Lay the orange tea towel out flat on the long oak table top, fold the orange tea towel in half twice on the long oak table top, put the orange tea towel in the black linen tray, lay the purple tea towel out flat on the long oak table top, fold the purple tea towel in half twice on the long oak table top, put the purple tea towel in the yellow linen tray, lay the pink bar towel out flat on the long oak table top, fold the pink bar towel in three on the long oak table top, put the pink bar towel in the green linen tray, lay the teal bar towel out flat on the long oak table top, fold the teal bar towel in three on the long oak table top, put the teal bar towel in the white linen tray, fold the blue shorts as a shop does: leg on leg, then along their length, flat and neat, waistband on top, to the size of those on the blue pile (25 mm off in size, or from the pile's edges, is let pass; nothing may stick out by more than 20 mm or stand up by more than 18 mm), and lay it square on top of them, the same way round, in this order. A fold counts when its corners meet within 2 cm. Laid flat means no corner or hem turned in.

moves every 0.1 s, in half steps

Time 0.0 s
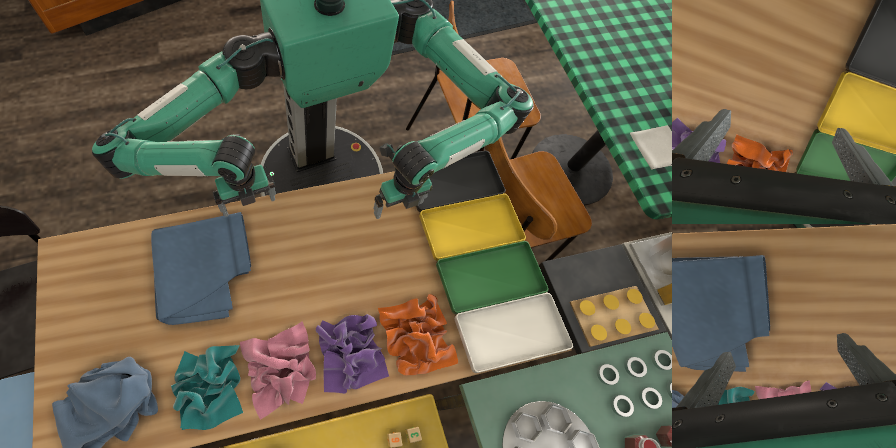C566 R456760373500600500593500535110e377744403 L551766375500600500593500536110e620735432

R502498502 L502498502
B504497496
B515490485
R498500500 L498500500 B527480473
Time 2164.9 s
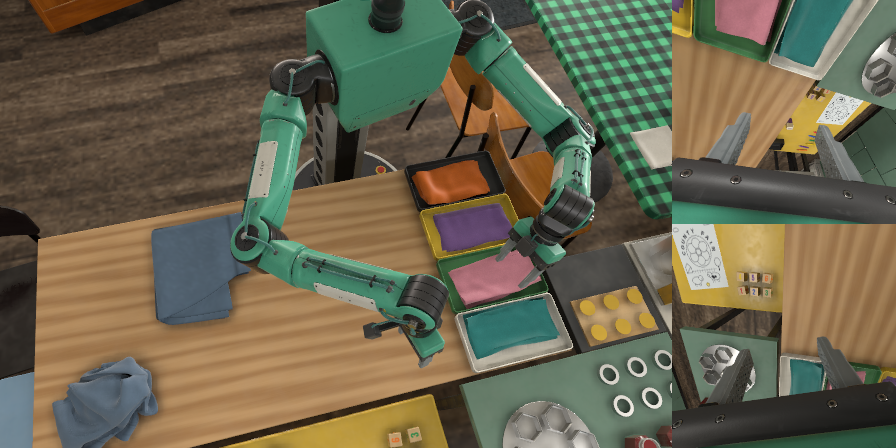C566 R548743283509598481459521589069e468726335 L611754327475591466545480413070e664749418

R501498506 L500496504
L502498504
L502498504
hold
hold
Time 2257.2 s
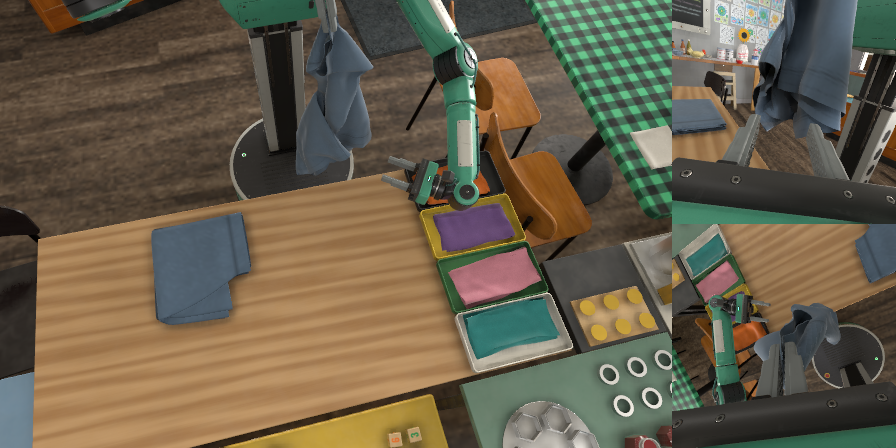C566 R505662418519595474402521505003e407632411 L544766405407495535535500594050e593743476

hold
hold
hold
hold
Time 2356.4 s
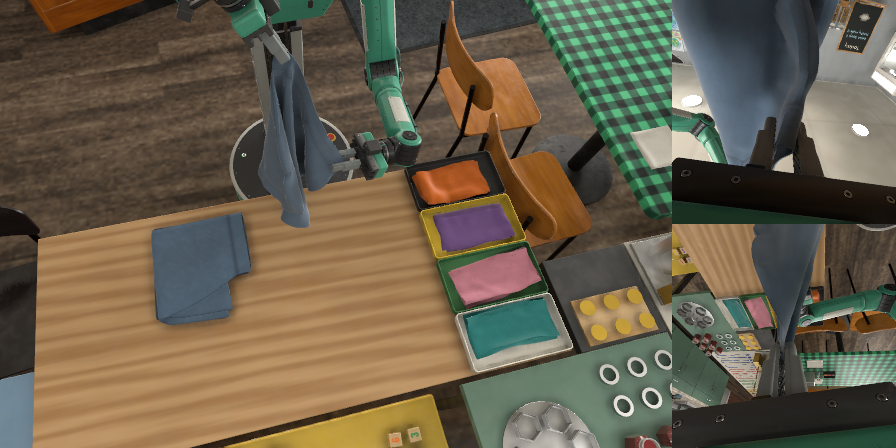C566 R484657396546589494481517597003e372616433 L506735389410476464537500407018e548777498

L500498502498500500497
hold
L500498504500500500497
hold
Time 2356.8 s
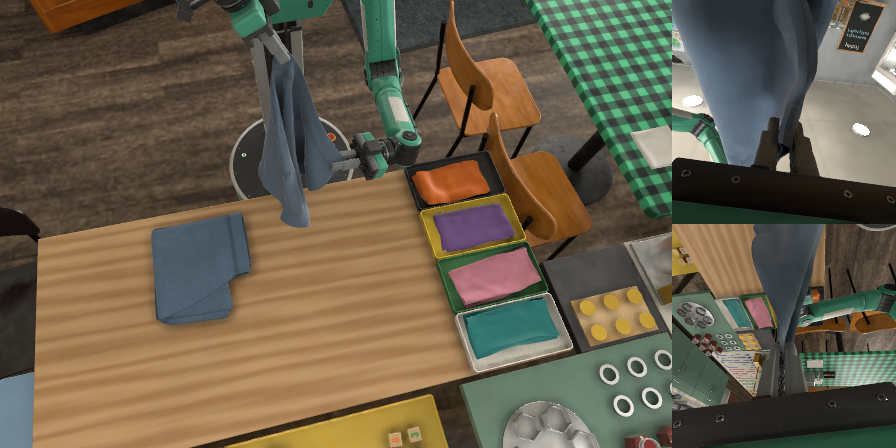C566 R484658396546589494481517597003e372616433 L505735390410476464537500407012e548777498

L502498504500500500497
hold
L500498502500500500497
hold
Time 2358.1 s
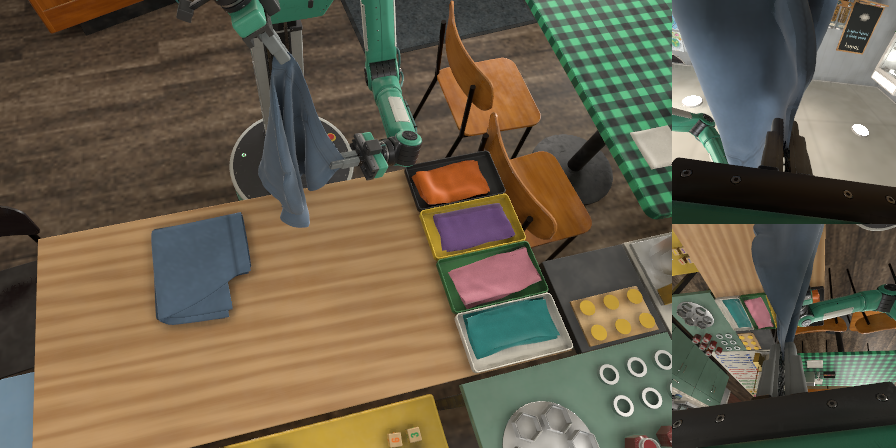C566 R484658396546589494481517597003e372616433 L506735389410476464537500407003e548777498

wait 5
L502498502
hold
hold
L500500502
hold
L500498502
hold
hold
hold
hold
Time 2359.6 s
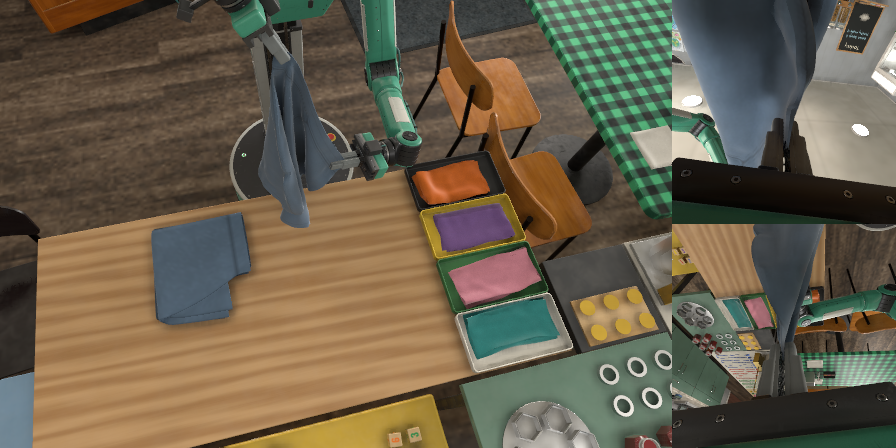C566 R484658396546589494481517597003e372616433 L506735389410476464537500407003e548777497

R492502497500500498500 L514484505503502492500
R485506492500500496500 L525472507506504484500
R481510490500500496500 L531466507508506481500
R481510490500500496500 L531466507508506481500
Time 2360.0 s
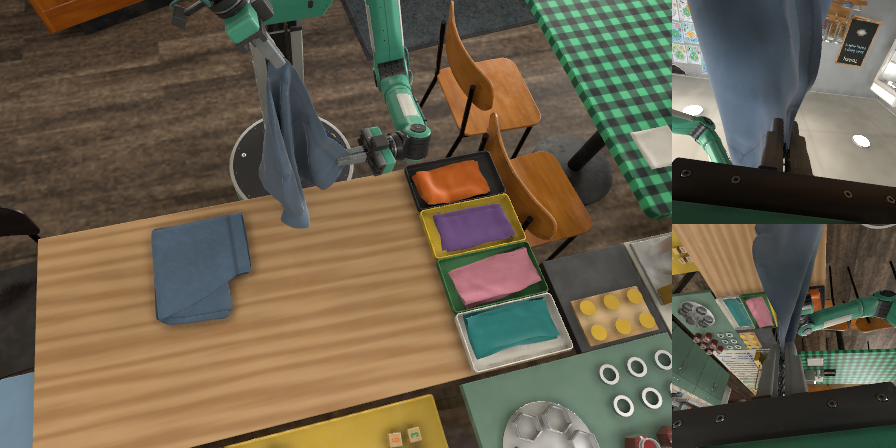C566 R482659394548588494481516597003e369618432 L510731390407486466534501406003e556774495

R481508490500498496500 L531466507508506481500
R481506490500498496500 L529466509508506483500
R483508490500500496500e486512499 L529466509508506483500
R483510490500500496500 L529466507508506481500
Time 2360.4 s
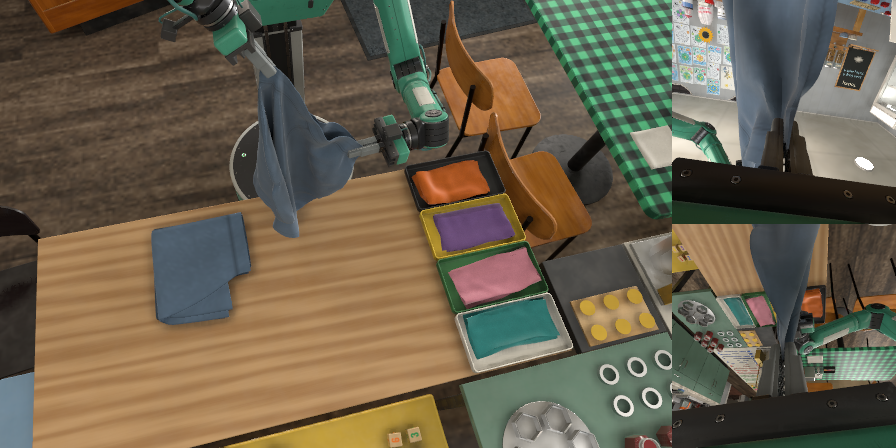C566 R478662391550586495481516597003e365622431 L516724391405501470530502405003e568768490

R483508490 L529466507508506481500
R481510488500500496500 L529466507508506481500
R481516488501500494500 L529462507504502478500
R481520488501498494500 L531456507500500476500
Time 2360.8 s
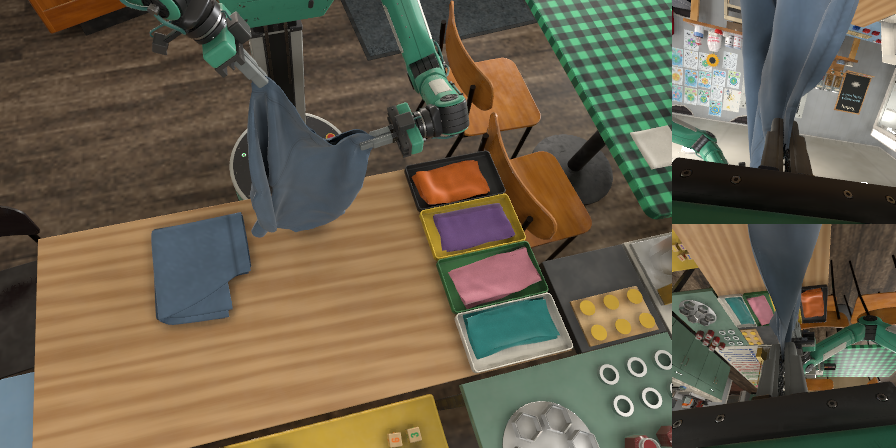C566 R474665388553585496482516597003e361626431 L523717392405517473528502404003e579760484

R481522488503498494500 L531454509501498474500
R481522488503500494500 L531454509501498474500
R479522486503500494500e482524494 L531454507501500474500
R479522486503498494500e484524494 L531454507501500474500
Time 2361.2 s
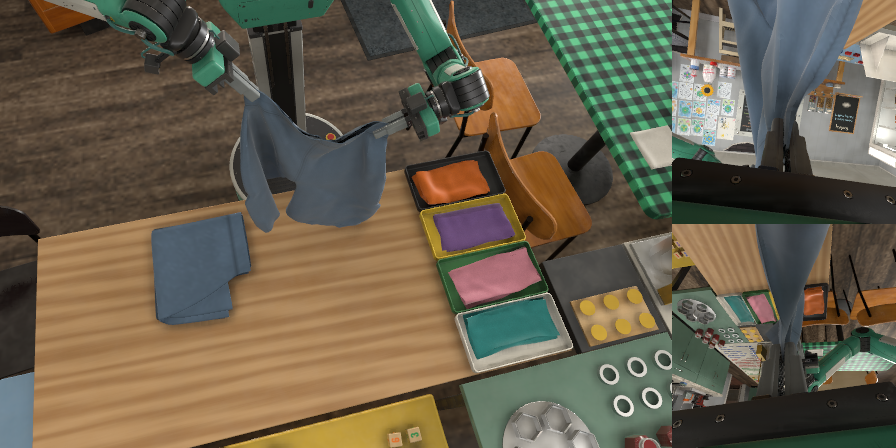C566 R470670384557582498482515597003e357632430 L530708393411535472529497404003e589748478

R479522486503498492500e484526494 L531454507501498474500
R479522486501500492500 L529454509501498474500
R483522488501498494500 L525458509500500476500
R489522491501496494500 L518462506500502478500
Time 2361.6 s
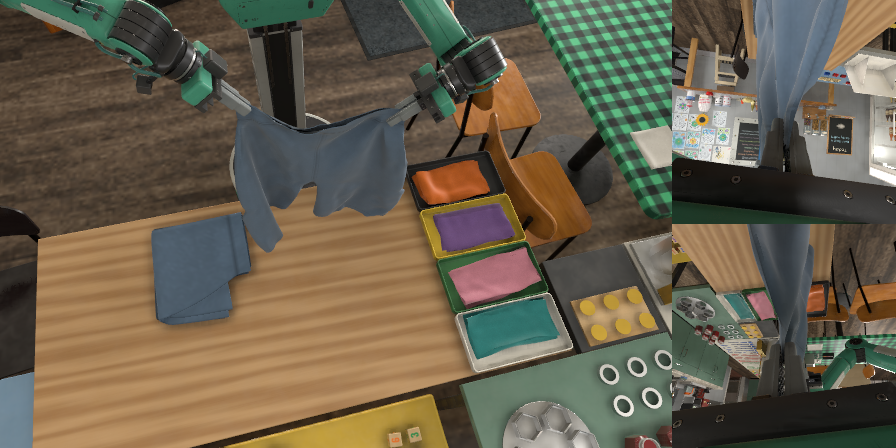C566 R466675381561579500481515597003e352637429 L536699394420552472529492404003e597736473

R493522489503496494500 L516464504500502480500
R493522489503496494500 L516462504500502480500
R493522489501496494500 L516462504500502478500
R491520491501496494500 L518462506500502478500e522434482
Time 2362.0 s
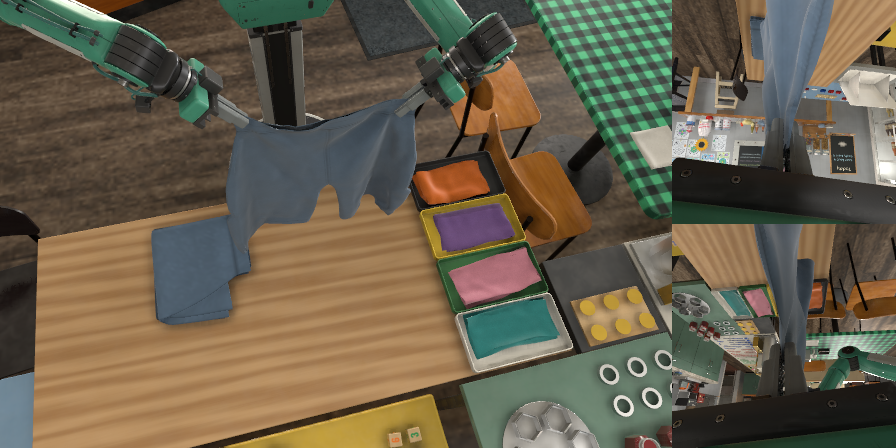C566 R464681378564576503479514597003e351643427 L539691394428564473526489404003e600725467

R491520491503496494500 L516464506502502478500e531426491
R493520491501496494500 L516466506500502480500e531428493
R497512494500496496500 L510478505e517456496
R498502500500498498500 L504490502500500496500
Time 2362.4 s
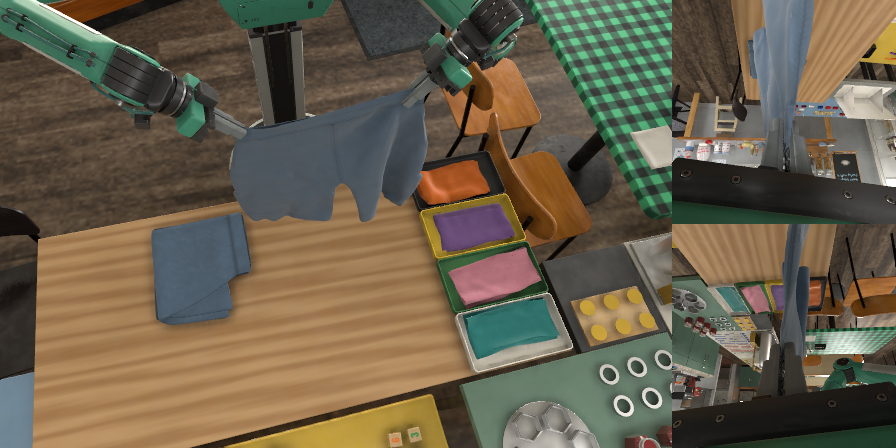C566 R463685375568574506477514596003e349647426 L542685394437574474523486404003e606711466

L502496502
hold
hold
hold
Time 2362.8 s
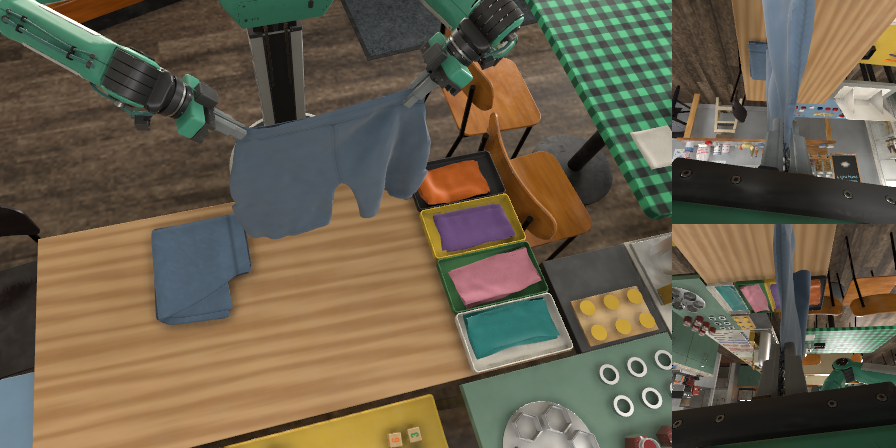C566 R463685375568573506477514596003e349647426 L542685394438574475523486404003e606711466

hold
hold
hold
hold
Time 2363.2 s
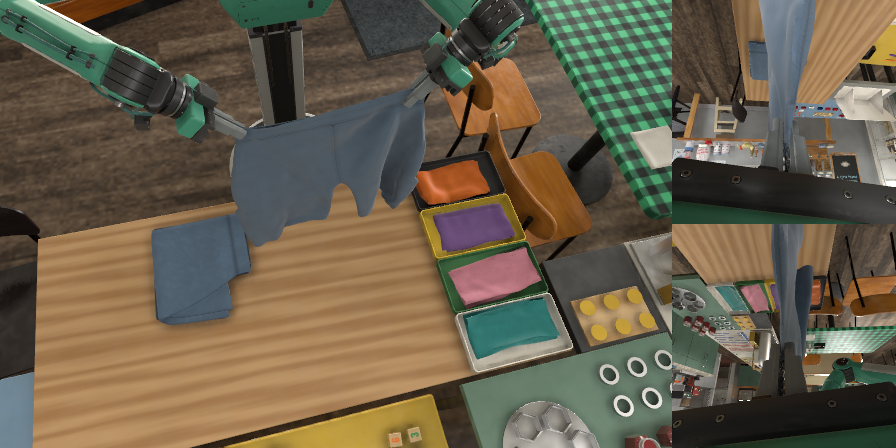C566 R463685375568573506477514596003e349647426 L542685394438574475523486404003e606711466

hold
hold
hold
hold
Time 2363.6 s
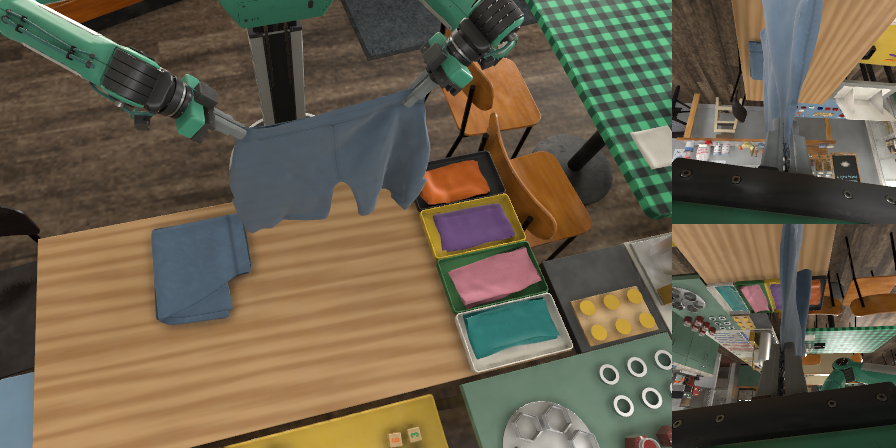C566 R463685375568573506477514596003e349647426 L542685394438574475523486404003e606711466

hold
hold
hold
hold
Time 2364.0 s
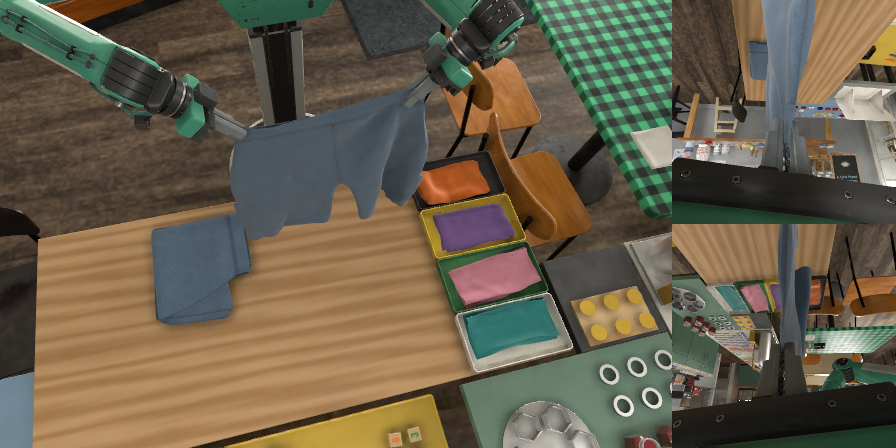C566 R463685375568573506477514596003e349647426 L542685394438574475523486404003e606711466

hold
hold
hold
hold
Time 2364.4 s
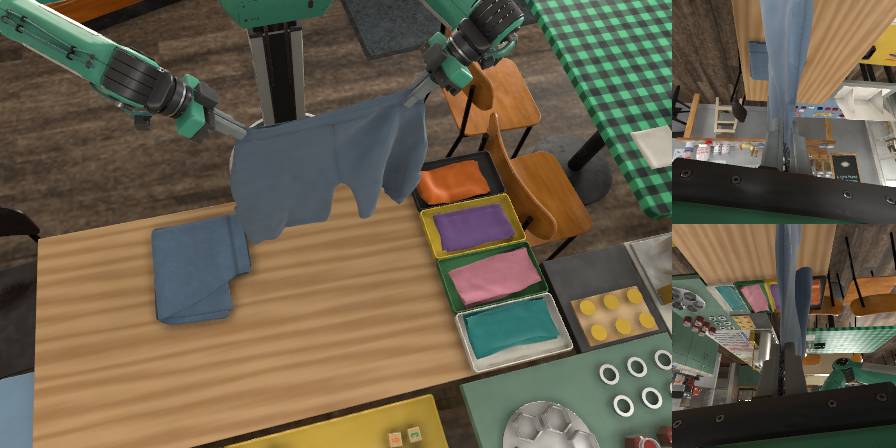C566 R463685375568573506477514596003e349647426 L542685394438574475523486404003e606711466

hold
hold
hold
hold
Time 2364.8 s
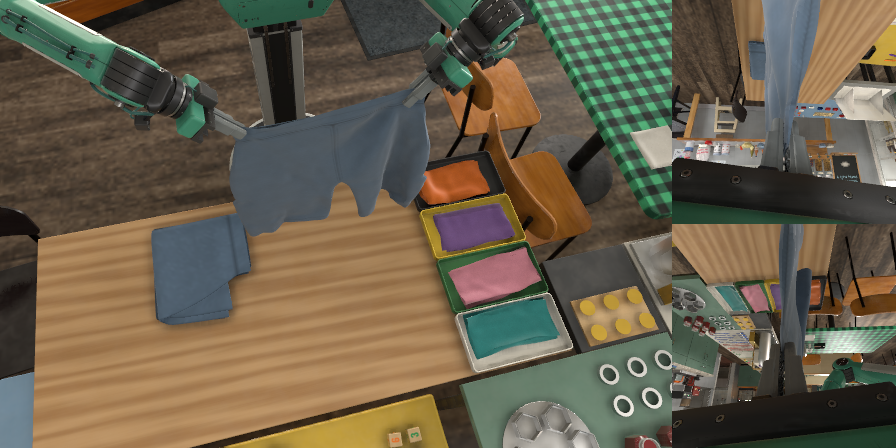C566 R463685375568573506477514596003e349647426 L542685394438574475523486404003e606711466

hold
hold
hold
hold
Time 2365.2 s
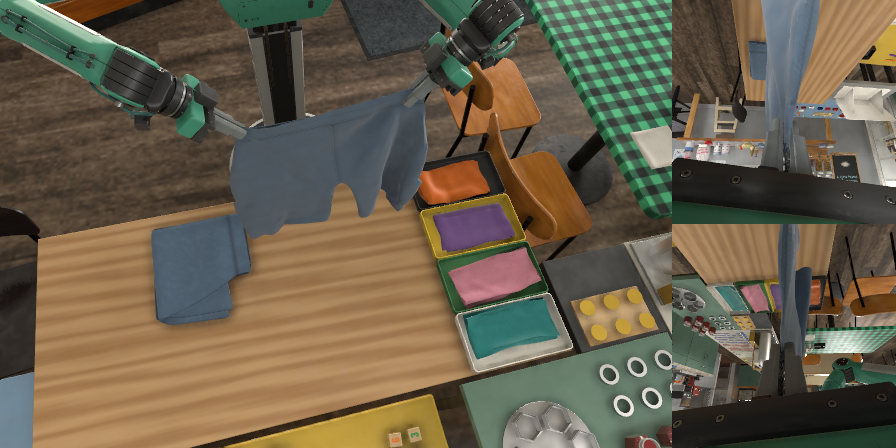C566 R463685375568573506477514596003e349647426 L542685394438574475523486404003e606711466

hold
hold
hold
hold
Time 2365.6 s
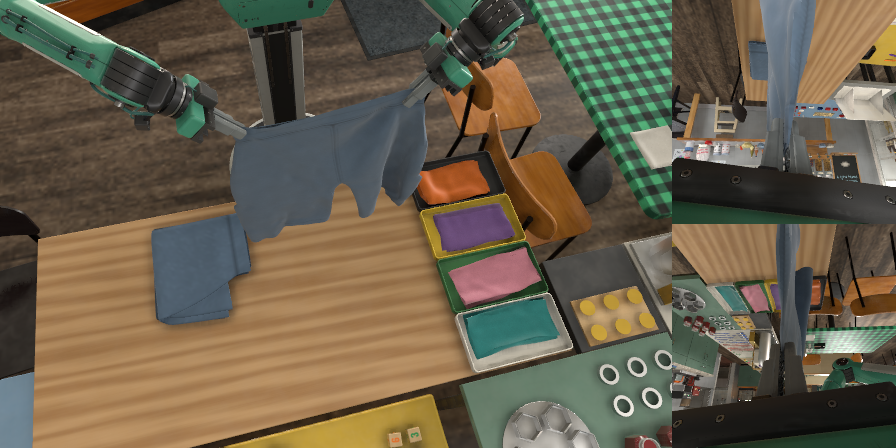C566 R463685375568573506477514596003e349647426 L542685394438574475523486404003e606711466

hold
hold
hold
hold
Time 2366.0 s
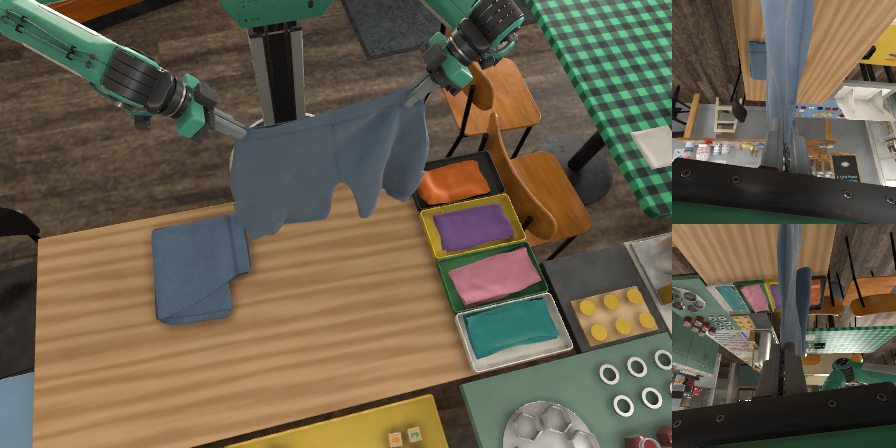C566 R463685375568573506477514596003e349647426 L542685394438574475523486404003e606711466

hold
hold
hold
hold
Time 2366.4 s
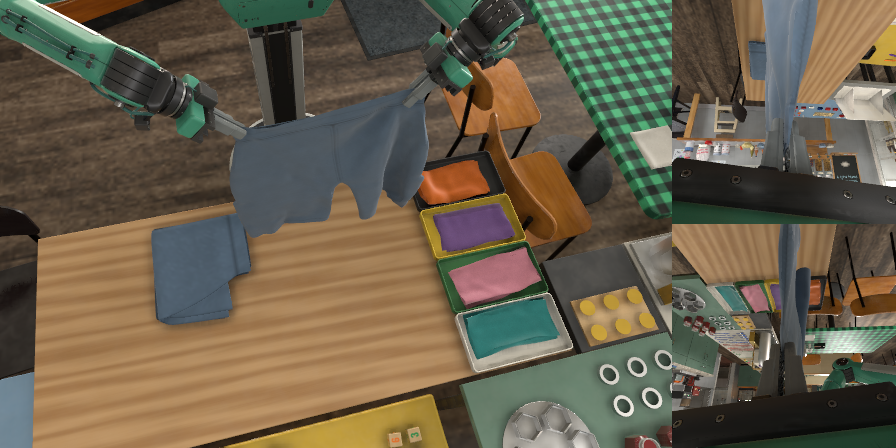C566 R463685375568573506477514596003e349647426 L542685394438574475523486404003e606711466

hold
hold
hold
hold
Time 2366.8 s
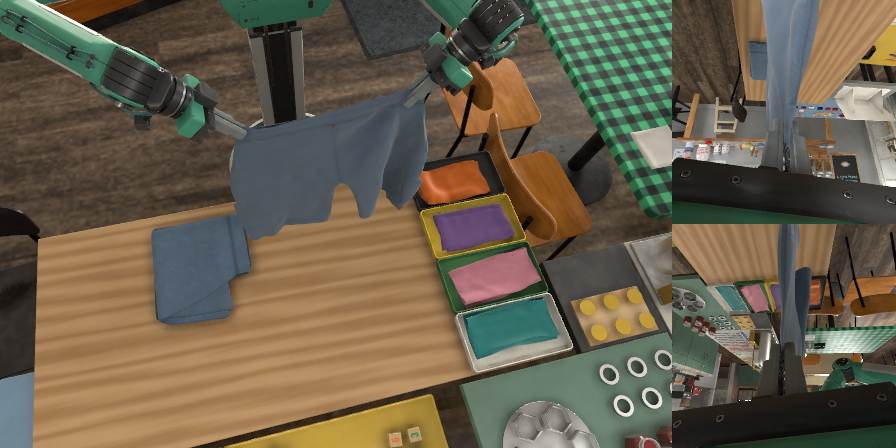C566 R463685375568573506477514596003e349647426 L542685394438574475523486404003e606711466

hold
hold
hold
hold
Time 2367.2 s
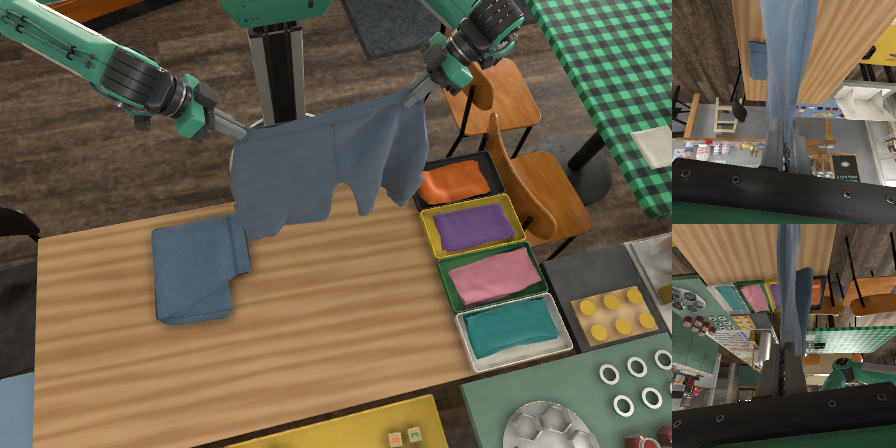C566 R463685375568573506477514596003e349647426 L542685394438574475523486404003e606711466

hold
hold
hold
hold
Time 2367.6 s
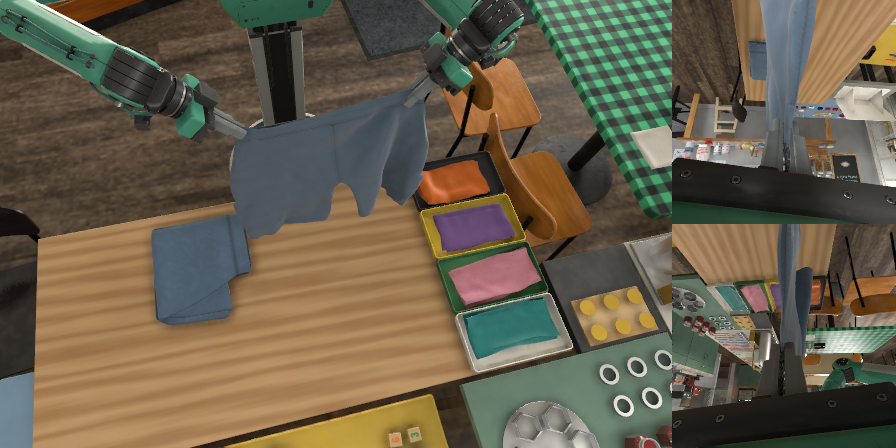C566 R463685375568573506477514596003e349647426 L542685394438574475523486404003e606711466

hold
hold
hold
hold
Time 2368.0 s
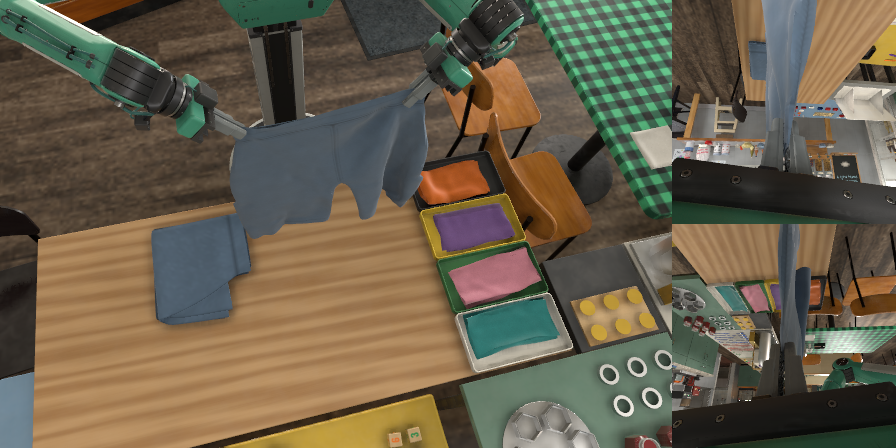C566 R463685375568573506477514596003e349647426 L542685394438574475523486404003e606711466

hold
hold
hold
hold
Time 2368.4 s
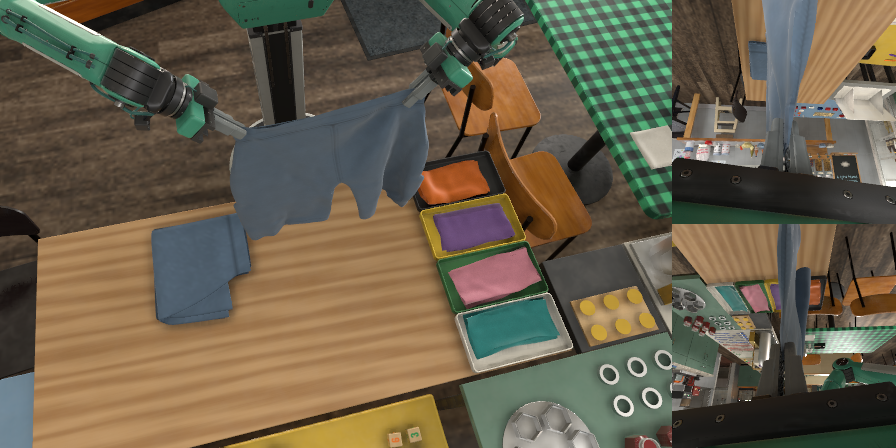C566 R463685375568573506477514596003e349647426 L542685394438574475523486404003e606711466

hold
hold
hold
hold
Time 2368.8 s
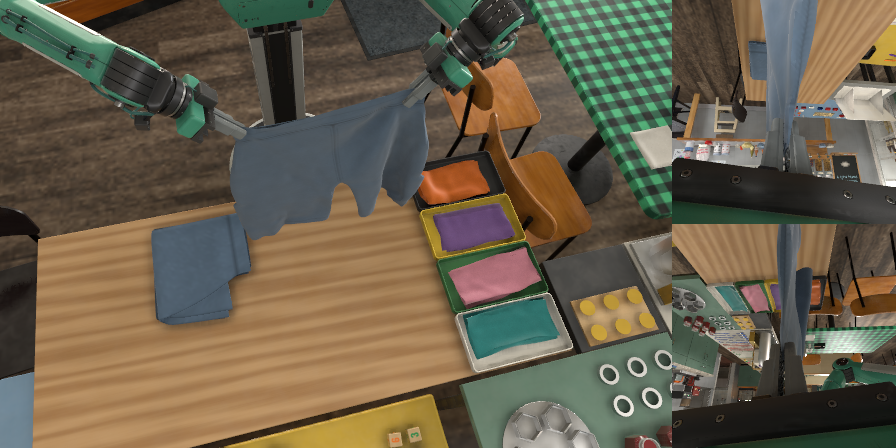C566 R463685375568573506477514596003e349647426 L542685394438574475523486404003e606711466

hold
hold
hold
hold
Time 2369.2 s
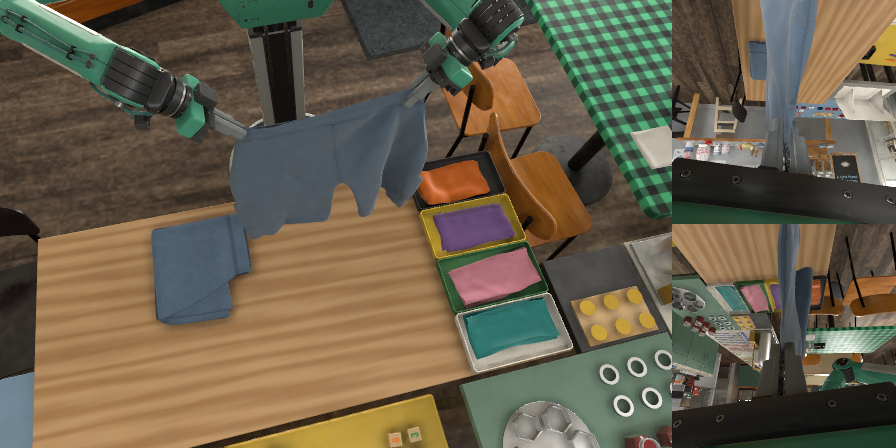C566 R463685375568573506477514596003e349647426 L542685394438574475523486404003e606711466

hold
hold
hold
hold
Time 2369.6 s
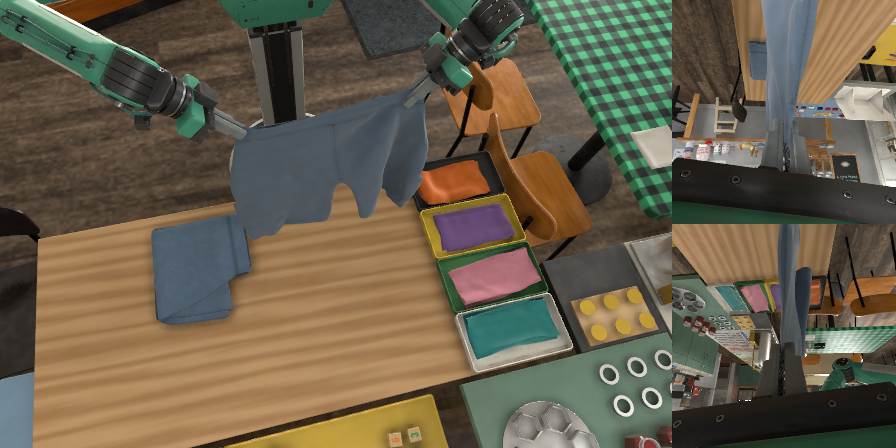C566 R463685375568573506477514596003e349647426 L542685394438574475523486404003e606711466

hold
hold
hold
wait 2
B502500500
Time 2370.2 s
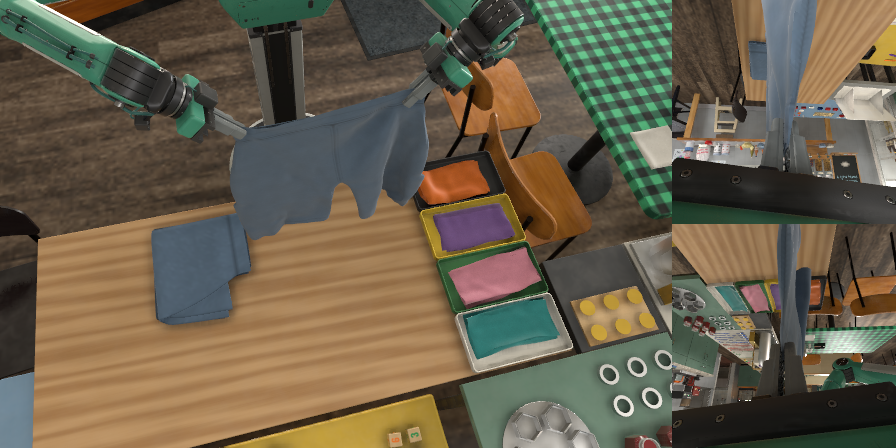C566 R463685375568573506477514596003e349647426 L542685394438574475523486404003e606711466

B509500500
B520501499
B530501499
B538501499
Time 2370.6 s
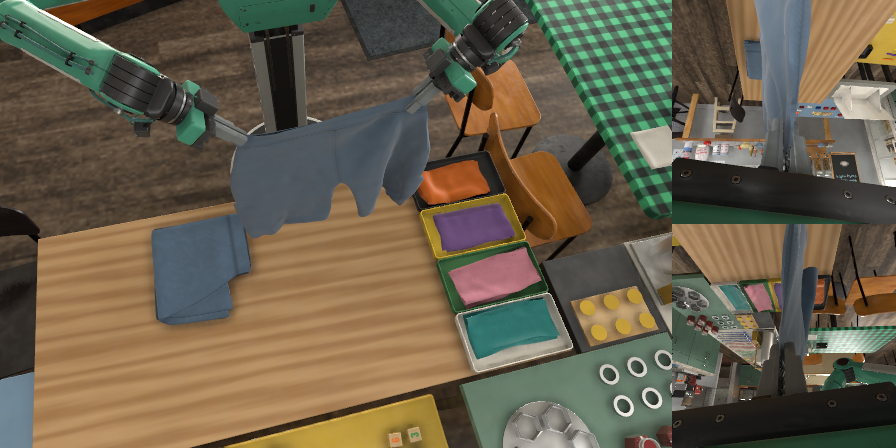C566 R464684369568573505477514596003e352647419 L544684388438574475523486404003e608711458

B544501499
B548501499
R497494508 B548501499
B545501499
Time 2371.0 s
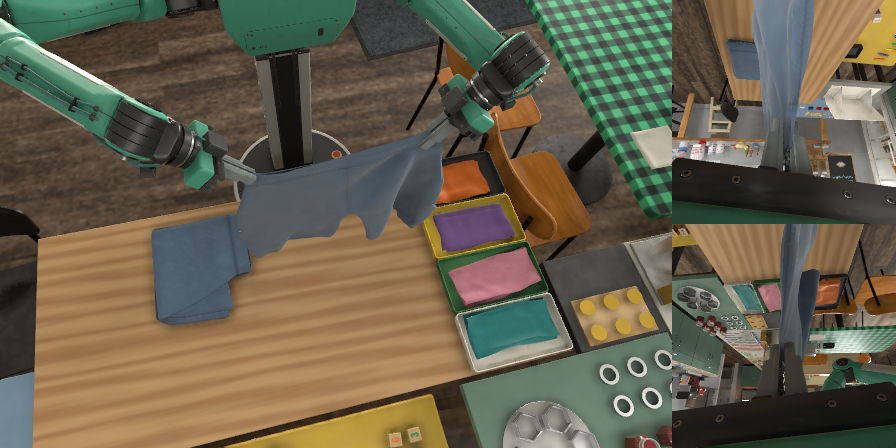C566 R470685348568573505477514596003e356647400 L549685367438574475523487404003e613711439

B540501499
B533501499
B523501499
B512501499
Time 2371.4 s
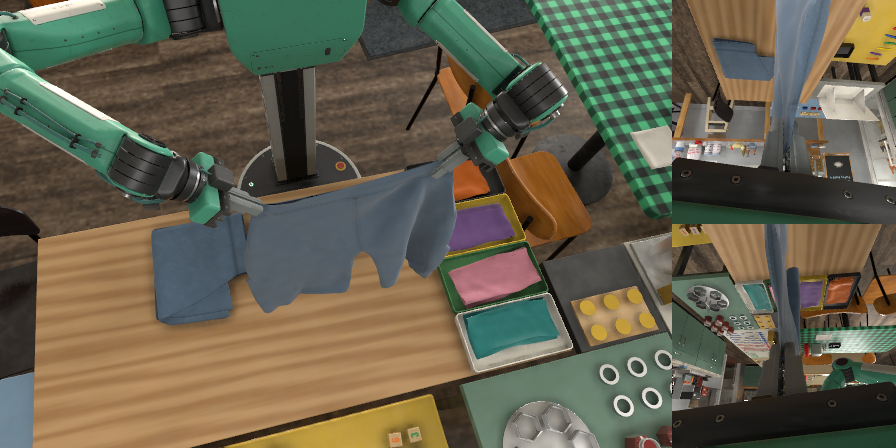C566 R473685334568573505477514596003e359647387 L552685353438574475522487403003e617711425

hold
hold
hold
hold
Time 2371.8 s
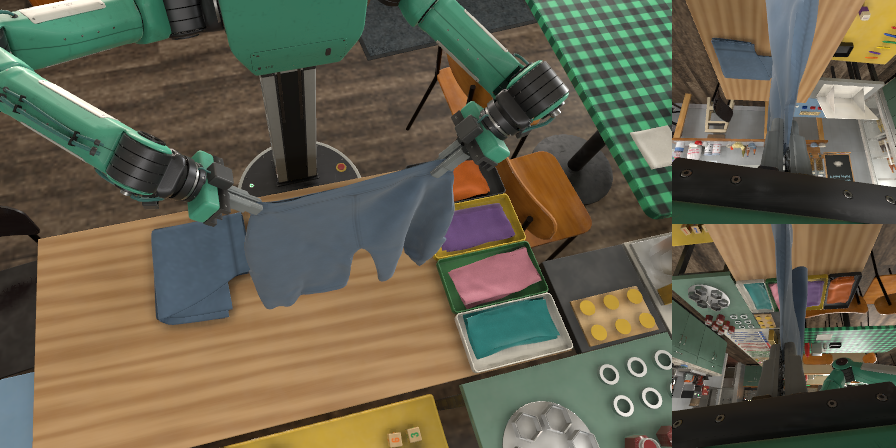C566 R473684335568573505478515596003e360647386 L552684354438574475522486403003e617711424

hold
hold
hold
hold
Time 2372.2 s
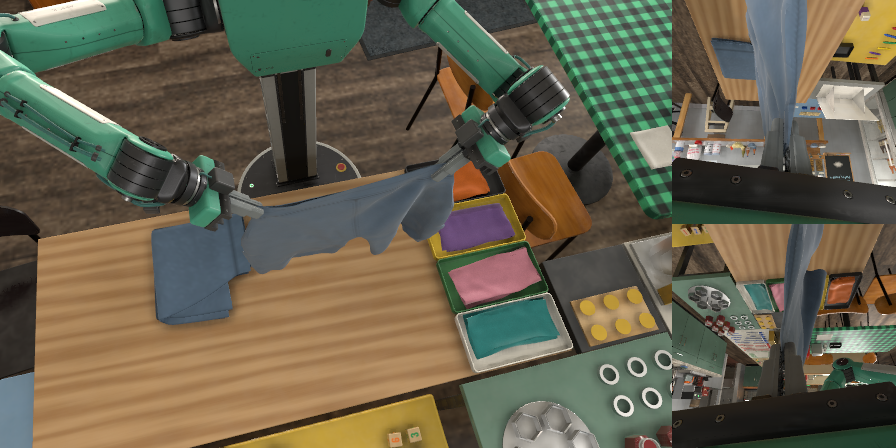C566 R473685334568573505478514596003e360647386 L553685352438574475522487403003e617711423

R499496506 L499496506
hold
hold
hold
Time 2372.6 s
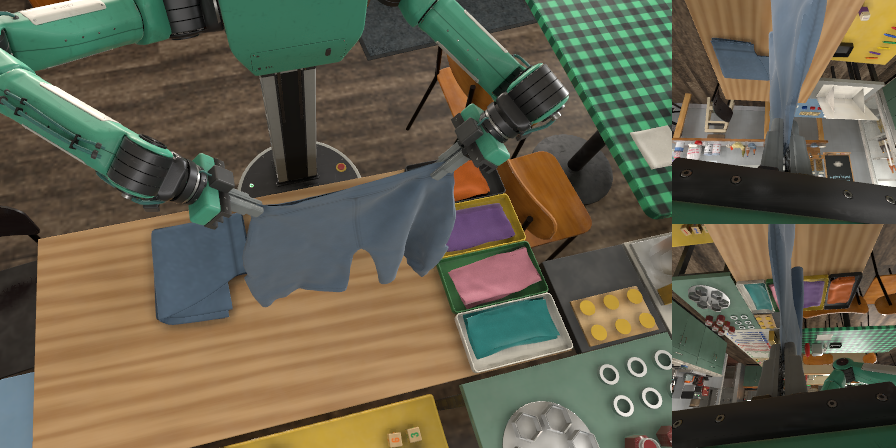C566 R473685334568573505478514596003e360647386 L552685353438574475522486403003e617711423

hold
hold
hold
hold
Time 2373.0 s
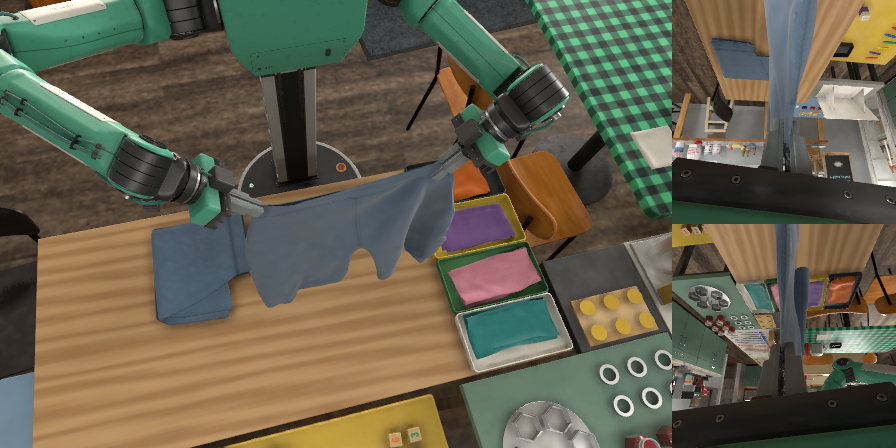C566 R473685334568573505478514596003e360647386 L552685353438574475522486403003e617711423

hold
hold
hold
L500498504
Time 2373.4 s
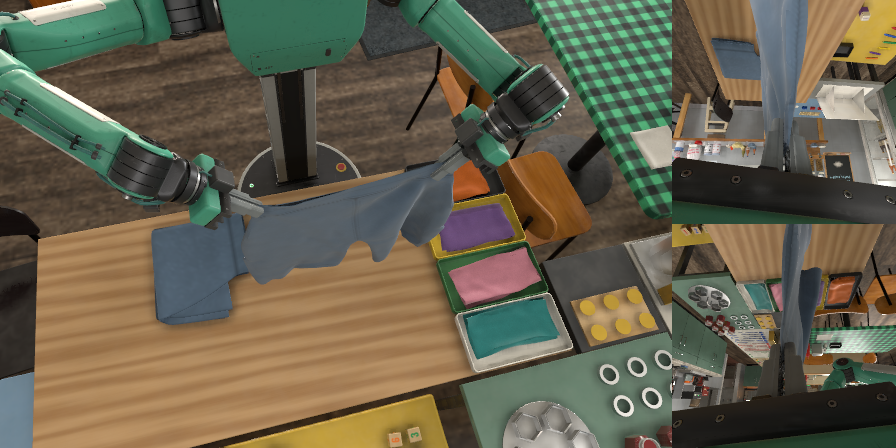C566 R473685334568573505478514596003e360647386 L552685352438574475522486403003e617711423

hold
hold
hold
R504500480498500500500 L506500482498500500500
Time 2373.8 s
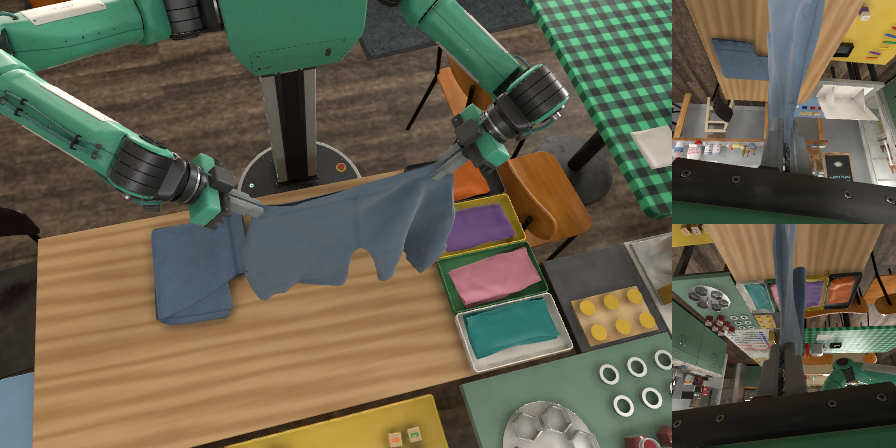C566 R473685334568573505478514596003e360647386 L552685353438574475522486403003e617711423

R510504459 L512504461
R511508449496500500500 L515506451496500500500
R511506449e531502475 L517504451
R509504453496500500500e533502475 L515502453494500499500
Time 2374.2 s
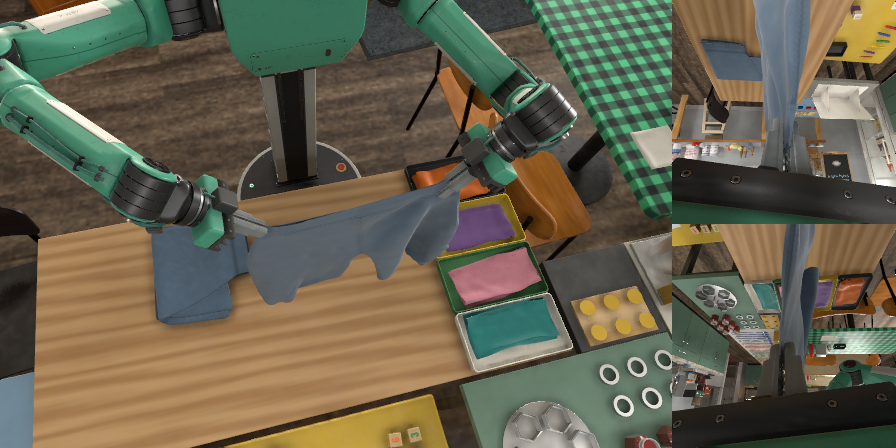C566 R476687324568573504478516596003e365648381 L555687342438574474522485404003e614710420

R508504455494500499500e533506475 L513502453494500499500
R509506453e535508473 L513506453494498499500
R509504451496500500500e537508471 L515506453
R509506451496500500500e537510473 L517504453494500499500
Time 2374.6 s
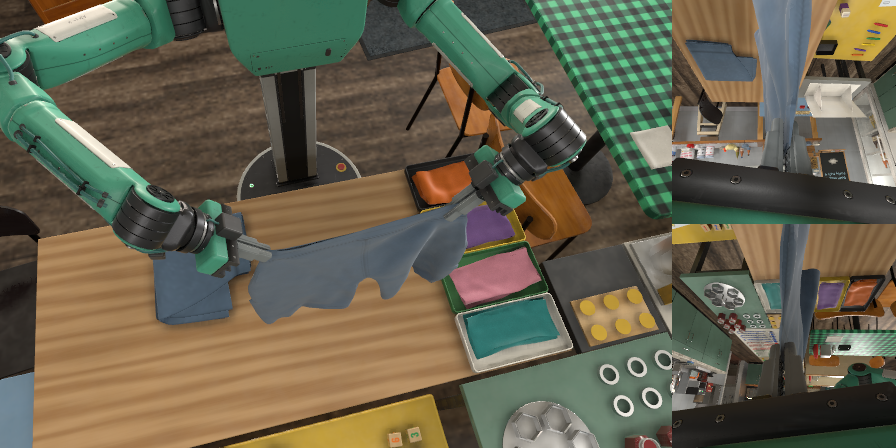C566 R478688313568573502477518596003e372649376 L558689332438573472522482404003e611708416

R509506453494500499500e537512475 L515504453
R509506453e537512475 L513504453494498499500
R507506452494500499500e539512474 L513502453
R507506452 L513502453494500499500
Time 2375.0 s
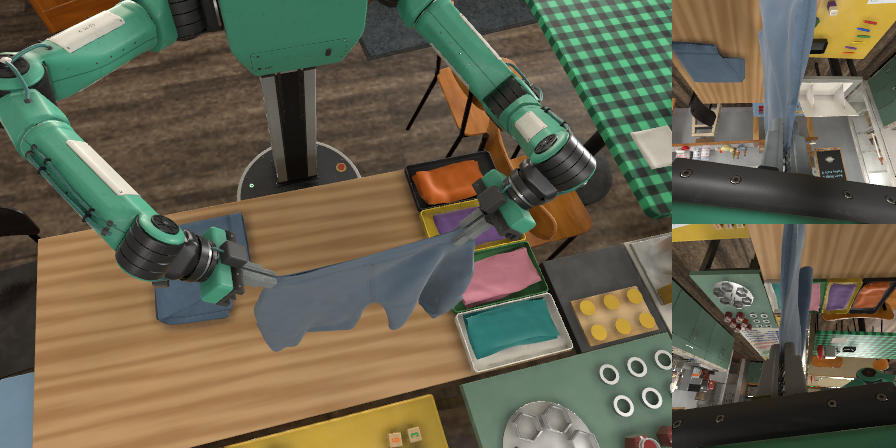C566 R480690302569572500477521595003e379651371 L560690321438573470522479405003e607705412

R509506453496502500500 L515504453
R509506453496502500500e543532472 L515504451494498497500
R509506453494500499500 L515504451
R507508452 L515504453494498499500
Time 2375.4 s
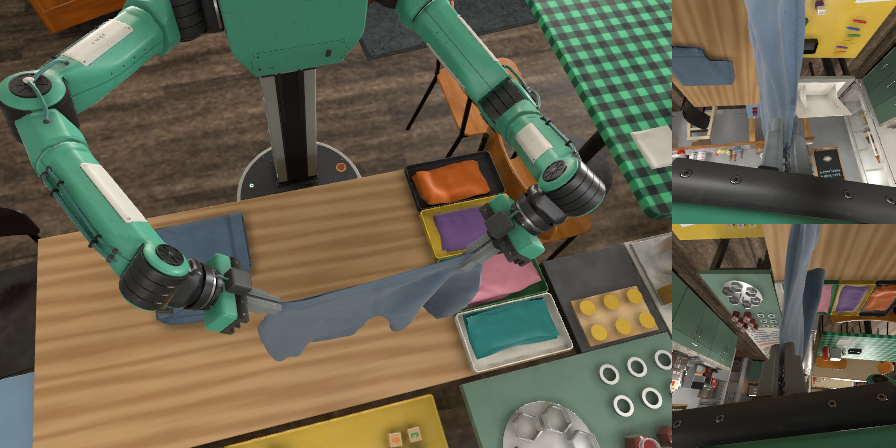C566 R483692291570572499477524594003e387657366 L563692309439573468522477405003e602701407

R507506454496500500500 L514500457
R505502474496502500500 L511500475496500500500
hold
L501494506
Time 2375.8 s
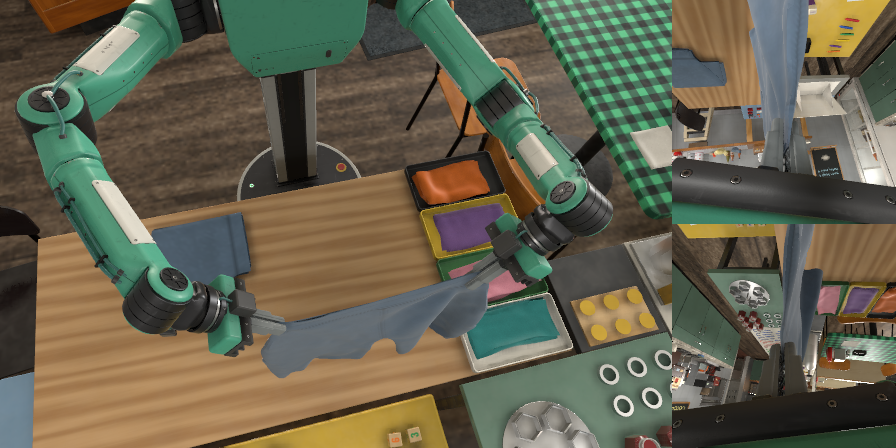C566 R484694284570571497478526594003e392659364 L564693302439572467522475406003e599698404

hold
hold
hold
hold
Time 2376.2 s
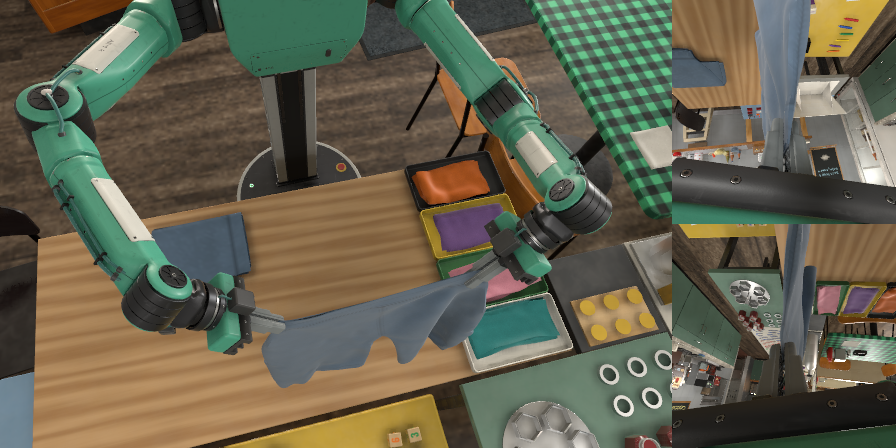C566 R484693285570571497478526594003e392659364 L564693303439572466522474406003e599698404

hold
R496496504
R496496504
hold
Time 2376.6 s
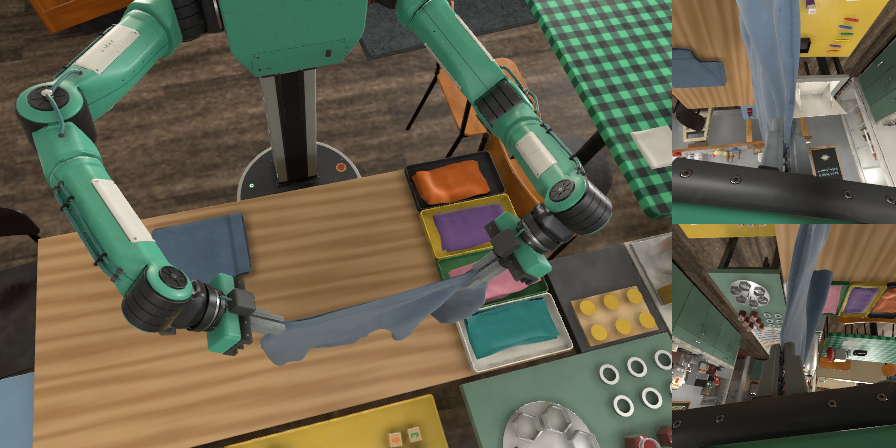C566 R484693285570571497478526594003e392659364 L564693303439572466522474406003e599698404

hold
hold
hold
hold
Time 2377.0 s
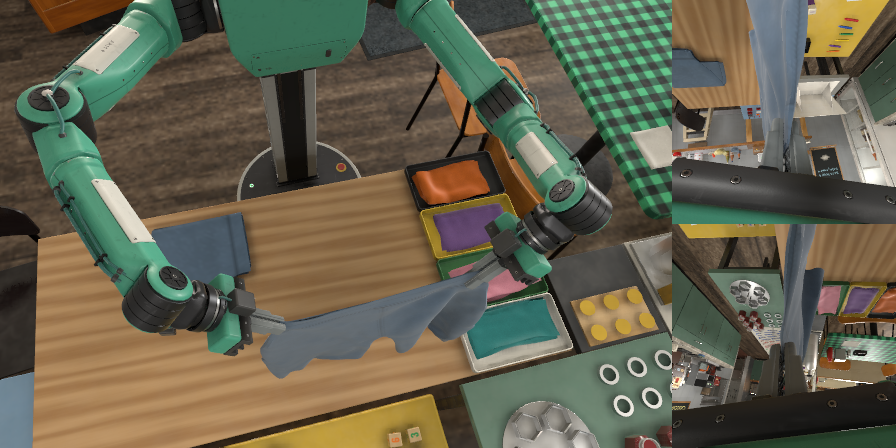C566 R484693284570571497478526594003e392659364 L564693303439572466522474406003e599698404

hold
hold
hold
hold
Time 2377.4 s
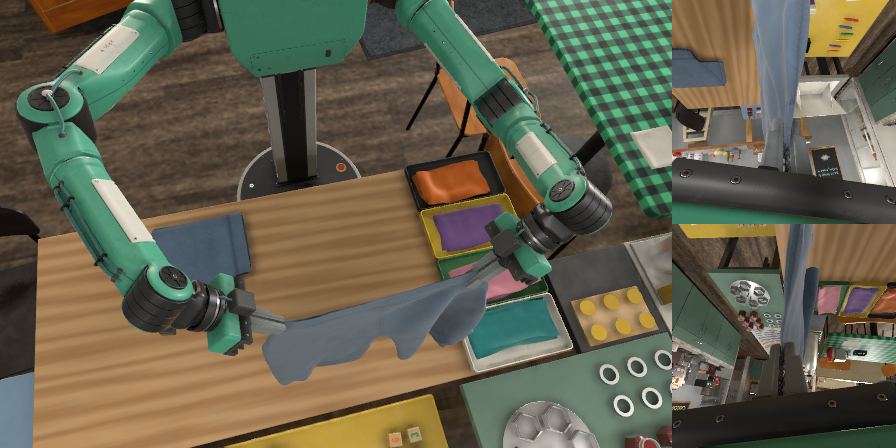C566 R484693284570571497478526594003e392659364 L564693303439572466522474406003e599698404

hold
hold
hold
hold
